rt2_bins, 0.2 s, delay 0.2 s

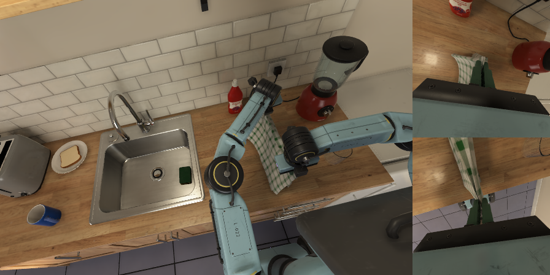R 347 1 1122, 1 -19 -98, 0 -98 19, 6. L 630 8 1121, 38 -19 -91, 1 -98 21, 4. Camera 145 257 1773, 53 1 -85, -18 -98 -13

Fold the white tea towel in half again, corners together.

0 128 107 134 112 128 128 245 128 107 134 112 126 129 255
